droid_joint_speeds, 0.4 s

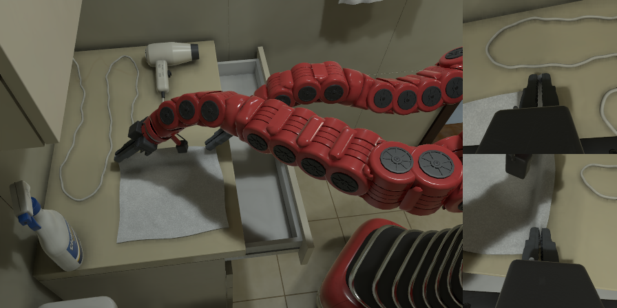R joints 5 16 -30 12 -27 -21 -14, 663 287 178, 48 55 -68, 74 -67 -1, 3. L joints 48 29 -22 -2 -37 -15 51, 821 456 178, 57 44 -70, 62 -79 0, 5. Torso joints 601. Camera 249 730 992, 35 -45 -82, -79 -61 0

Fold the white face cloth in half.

[-0.52, 0.02, 0.03, 0.11, -0.24, -0.11, 0.23, 0.98, 0.51, 0.06, -0.17, 0.07, 0.53, -0.17, -0.42, 0.92, -0.004]
